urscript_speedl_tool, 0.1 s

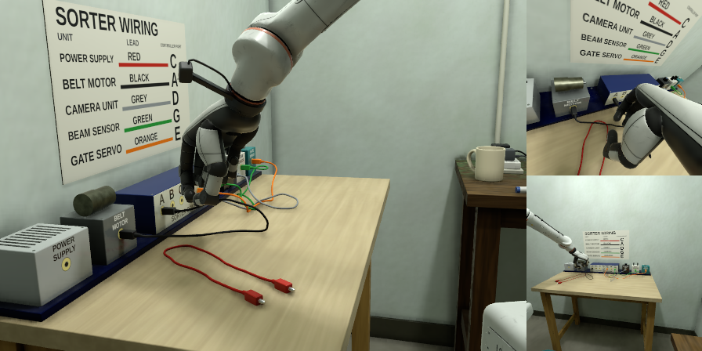R -121 219 819, -19 97 -12, -46 2 89, 10, tips 24 44 154, 25 89 157, 9 62 105, -14 57 94, -31 56 85. Base. Camera 303, -1 20 98, 100 3 0

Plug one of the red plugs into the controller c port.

speedl(in_tool([0.015, -0.091, 0.000, 0.16, -0.24, -0.80]), a=5)
rq_move(235)
set_thumb([0.000, 0.000, 0.000])
set_index([0.000, 0.000, 0.000])
set_middle([0.000, 0.000, 0.000])
set_ring([0.000, 0.000, 0.000])
set_little([0.000, 0.000, 0.000])
set_base([0.000, 0.000, 0.00])
